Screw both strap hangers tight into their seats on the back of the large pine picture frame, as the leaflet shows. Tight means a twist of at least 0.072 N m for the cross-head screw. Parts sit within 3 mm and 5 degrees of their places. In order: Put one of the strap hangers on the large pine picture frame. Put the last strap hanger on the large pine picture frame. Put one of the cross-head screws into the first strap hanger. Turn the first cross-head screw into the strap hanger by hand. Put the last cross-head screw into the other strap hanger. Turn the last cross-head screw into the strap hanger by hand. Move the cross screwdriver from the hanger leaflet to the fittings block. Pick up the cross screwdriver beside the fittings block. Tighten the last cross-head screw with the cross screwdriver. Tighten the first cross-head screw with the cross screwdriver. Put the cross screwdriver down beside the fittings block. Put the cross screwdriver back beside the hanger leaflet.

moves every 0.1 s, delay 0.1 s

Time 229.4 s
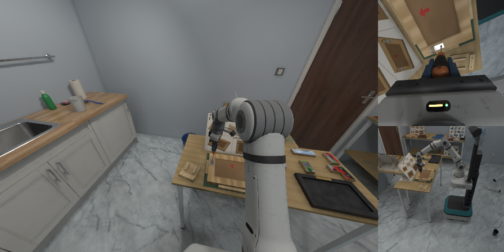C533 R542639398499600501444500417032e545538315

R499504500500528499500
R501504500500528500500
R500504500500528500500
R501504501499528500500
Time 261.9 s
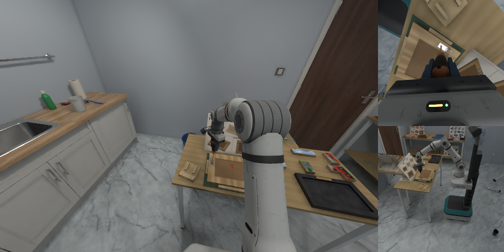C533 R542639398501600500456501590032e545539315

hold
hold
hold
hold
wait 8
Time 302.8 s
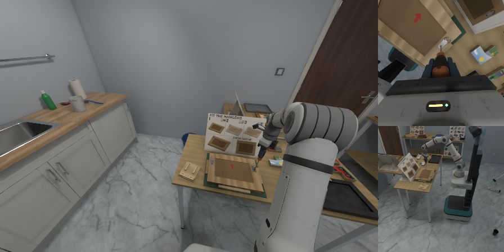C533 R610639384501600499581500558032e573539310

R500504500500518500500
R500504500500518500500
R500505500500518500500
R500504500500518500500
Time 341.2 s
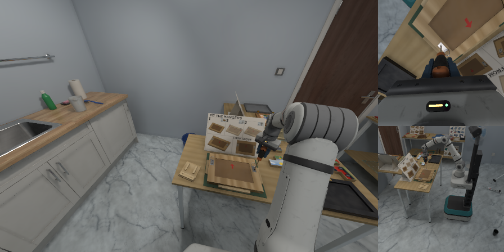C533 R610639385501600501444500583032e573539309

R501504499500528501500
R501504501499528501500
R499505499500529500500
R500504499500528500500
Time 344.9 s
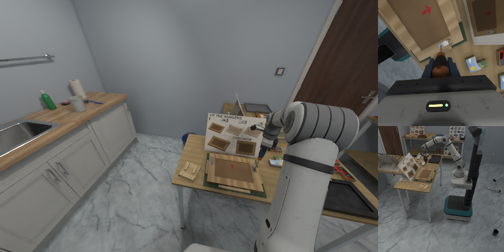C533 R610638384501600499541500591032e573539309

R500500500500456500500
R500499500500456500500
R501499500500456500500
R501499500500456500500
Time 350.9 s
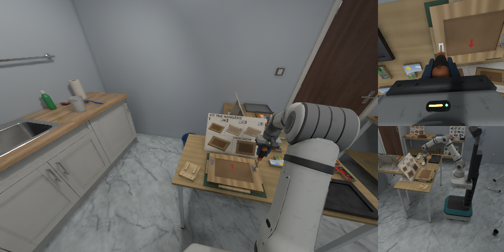C533 R610639385500600502406500534032e573539309

R500504501499529500500
R500504499500529500500
R500504499500528500500
R500504499500528500500
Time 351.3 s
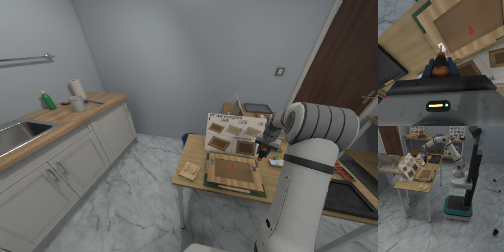C533 R610639385501600502427499568032e573539309

R500504501499528500500
R500505499500528500500
R500504499500528500500
R500504499500528500500
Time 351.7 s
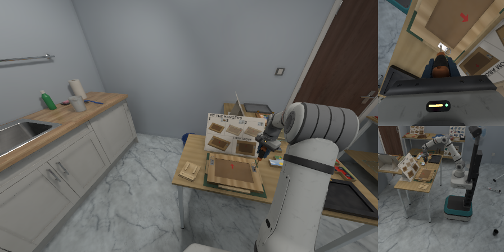C533 R610639385501600501459499591032e573539309

R500504501499528500500
R500504501499528500500
R500505501499528500500
R500504499500528500500
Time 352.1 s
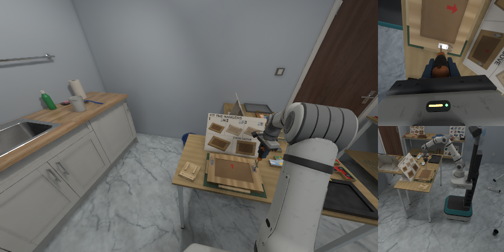C533 R610639385501600500498500600032e574540310

R500504500500528500500
R499504499500528500500
R499505499500528500500
R499505499500528500500
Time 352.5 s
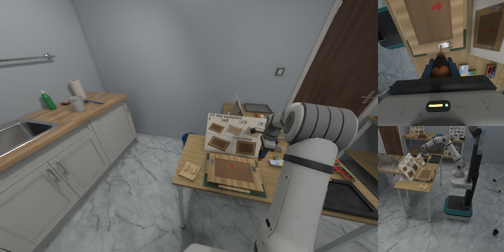C533 R610639384501600500537500593032e573539310

R499504501499528500500
R499504501499529500500
R499504500500529500500
R499505500500528500500
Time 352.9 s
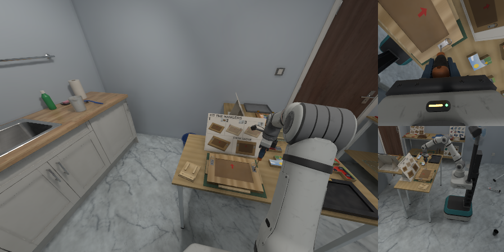C533 R610639384501600499571500570032e573539310

R501502500500521501500
R501499499500508501500
R500499500500499500500
R498499500500496499500
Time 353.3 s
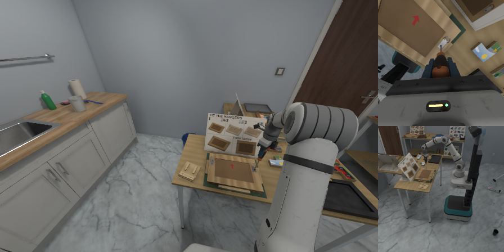C533 R610639384500600499581500558032e573539310

R500499500500496500500
R501498499
R501497499
R500497500
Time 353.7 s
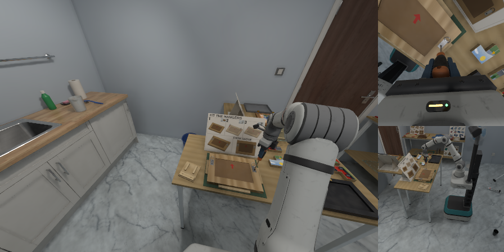C533 R610639384500600499579500561032e573539309

R500497500
hold
hold
hold
hold
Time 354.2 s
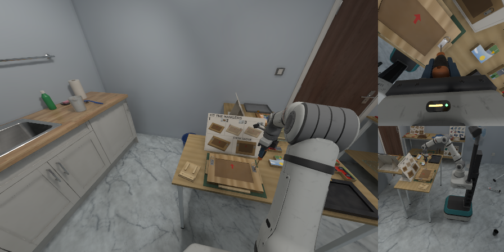C533 R610638384500600499579500561032e573539309

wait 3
R500500500500497500500
R500500500500482500500
R499499500500466499500
R499499500500458499500
R500499500500456500500
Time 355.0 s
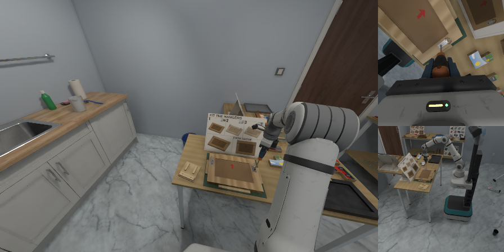C533 R610638384501600500549500587032e573539309

R501500500500456500500
R501500500500456500500
R500499500500456500500
R499499500500456500500
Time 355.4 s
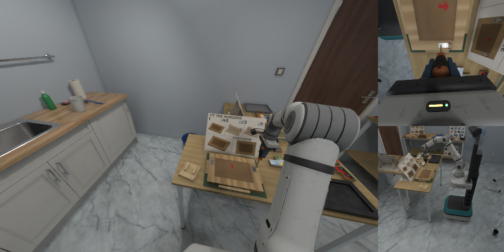C533 R610638384501600500487500599032e573539309

R500499500500456500500
R500499500500456500500
R500499500500456500500
R500500500500456500500
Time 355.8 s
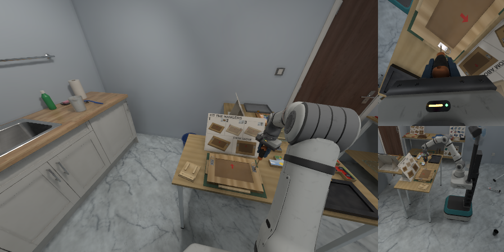C533 R610638384501600501436500577032e573539309

R500500500500455500500
R500500500500455500500
R500499500500456500500
R500499500500456500500
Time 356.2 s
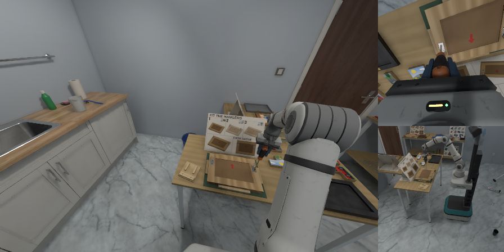C533 R610638384500600501403500523032e573539309

R500499500500456500500
R499500500500456499500
R499500499501456499500
R500499499501459500500
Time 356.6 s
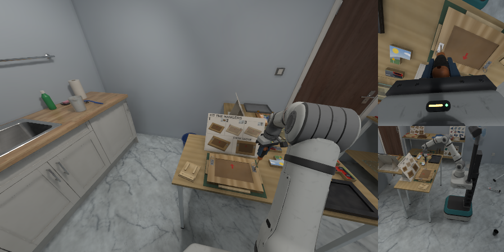C533 R610638384500600501412500453032e573539308

R500499499500473500500
hold
hold
hold
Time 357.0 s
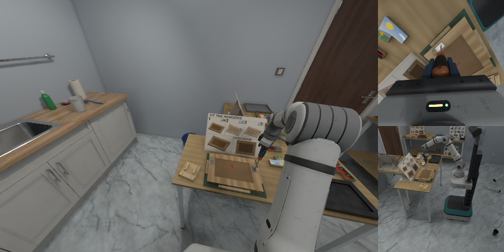C533 R610638384499600501425500434032e573539308

hold
R500500500
R500501500
R500502500
R500502500
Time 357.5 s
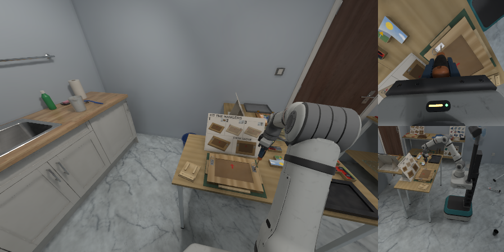C533 R610639384499600501425500434032e573539309

R500502500
R500503500
R500503500
R500503500
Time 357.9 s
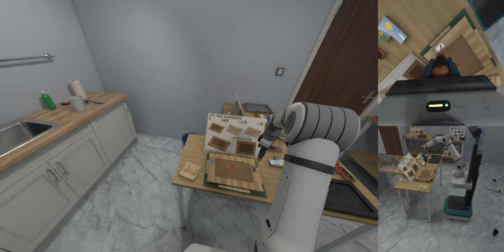C533 R610639384499600501425500434032e573539309

hold
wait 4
R500503500
hold
R500504500
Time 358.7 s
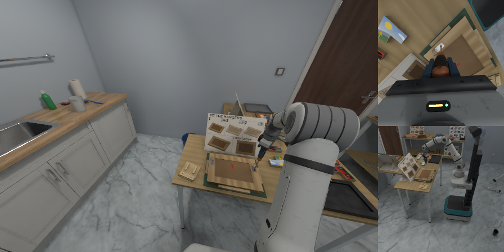C533 R610639384499600501425500434032e573539309

R500504500500506500500
R500504500500516500500
R500504500500524500500
R500504500500528500500
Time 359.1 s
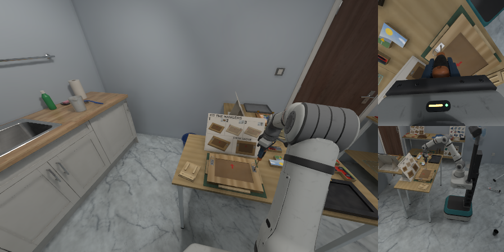C533 R610639385500600502411500454032e573539309

R501505500500528501500
R501504500500528501500
R500504500500528500500
R500504500500528500500
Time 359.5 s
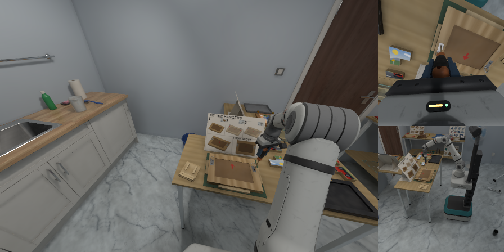C533 R610639385500600502401500488032e573539309

R500504500500528500500
R500504500500529500500
R500505501499528500500
R500504500500528500500
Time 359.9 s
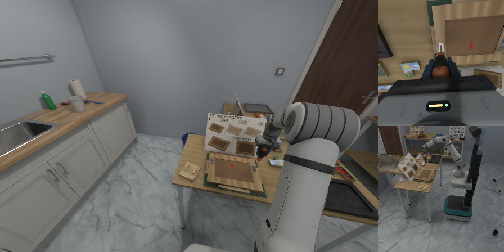C533 R610639385501600502404500527032e573539309

R500504500500528500500
R500504500500528500500
R499504500500528500500
R499505500500528500500
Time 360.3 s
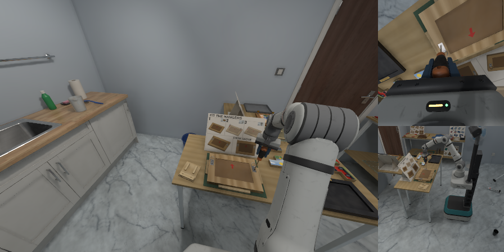C533 R610639385501600501422500563032e573539309

R499504500500528500500
R501504500500528501500
R501504500500528501500
R501505500500529501500
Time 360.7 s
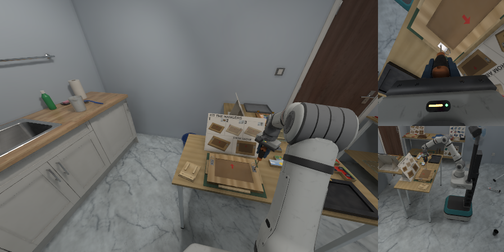C533 R610639385501600501453500588032e573539309

R499504500500529500500
R499504499500528500500
R499505500500528500500
R499504500500528500500
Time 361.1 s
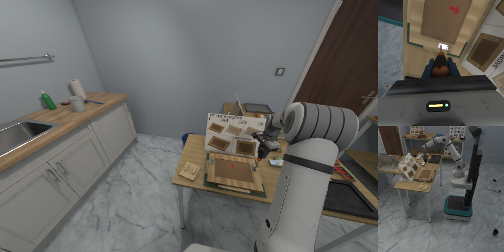C533 R610639385502600501491499600032e573539310

R501504501499528501500
R501504500500528501500
R499504500500528500500
R499504500500528500500
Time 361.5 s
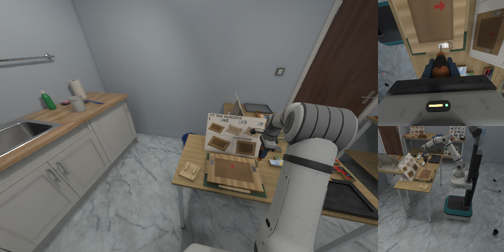C533 R610639385501600500531500595032e573539310

R499504500500528500500
R501505500500528501500
R499505500500528500500
R499504500500528500500
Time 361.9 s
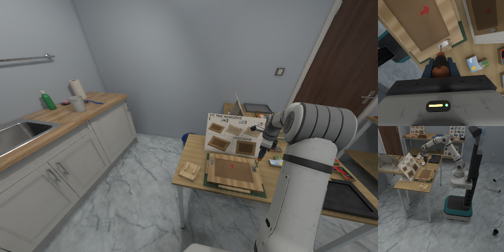C533 R610639384501600499565500576032e573540310

R499502500500521500500
R501499500500509501500
R501499500500500501500
R500499500500496500500
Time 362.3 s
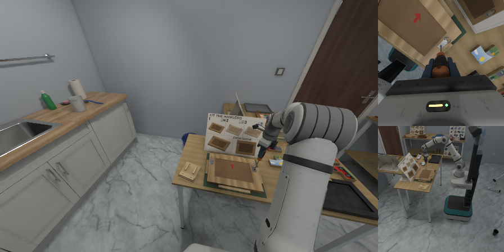C533 R610639384500600499577500564032e573539310

R500499500500496500500
R500498500
R500497500
R500497499
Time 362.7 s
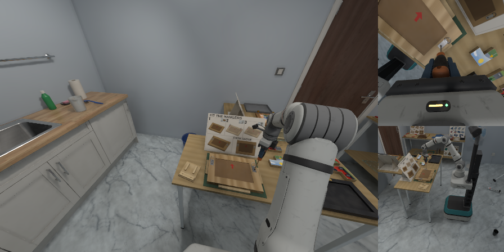C533 R610639384500600499575500566032e573539310

R500497500
hold
hold
R499500499
hold
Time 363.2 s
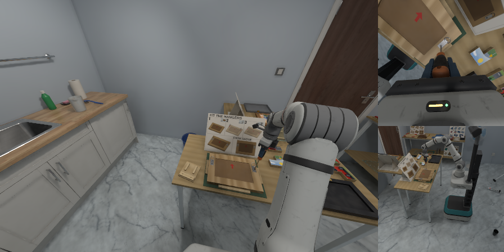C533 R610638384500600499575500566032e573539309

R500499500
hold
hold
hold
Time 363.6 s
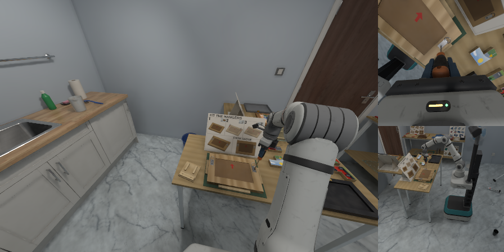C533 R610638384500600499575500566032e573539309

R501500500500490500500
R501500500500473500500
R500500500500461500500
R500499500500457500500
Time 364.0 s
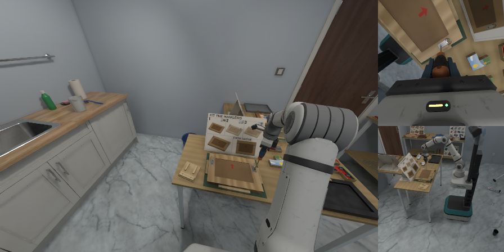C533 R611638384501600499550500587032e573539309

R500499501500456500500
R500500501500456500500
R500500500500456500500
R500500498501456500500
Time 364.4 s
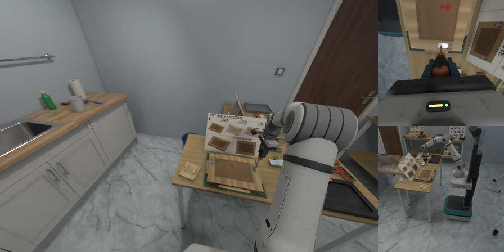C533 R610638385501600500488500599032e573539309

R500500498501456500500
R500499500500456500500
R500499500500456500500
R500500500500456500500
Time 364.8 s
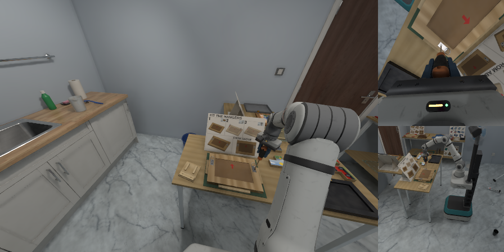C533 R610638384500600501426500567032e573539309

R500500500500456500500
R499499500500455499500
R500499501500455500500
R500499500500456500500
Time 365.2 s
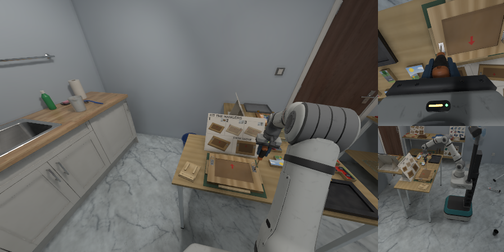C533 R610638385500600501400500508032e573539309

R500500500500456500500
R500500500500456500500
R499499500500456500500
R500499499501456500500
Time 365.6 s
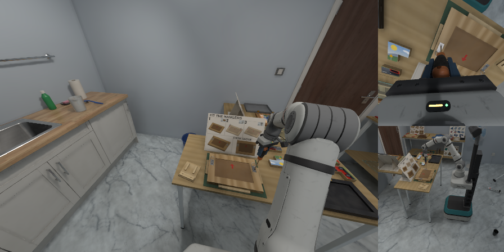C533 R610638385499600501411500454032e573539309

R500500499501465500500
R500499500500482500500
hold
R500500500
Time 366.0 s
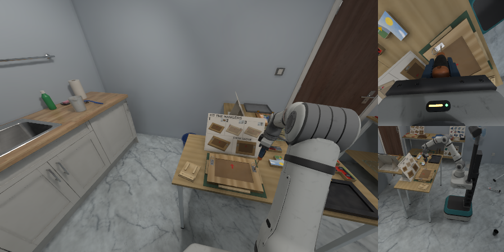C533 R610638385499600501430500429032e573539309

hold
hold
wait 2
R500501500
R500502500
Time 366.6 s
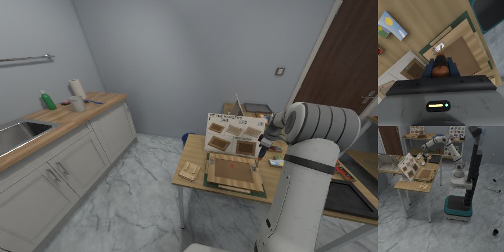C533 R610639384499600501430500429032e574539309

R500503500
R500502500
R500502500
R500502500
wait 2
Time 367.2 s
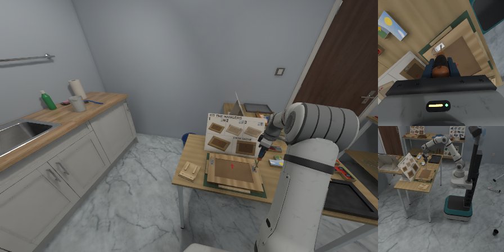C533 R610639385499600501430500429032e574539310

hold
hold
hold
R500503500
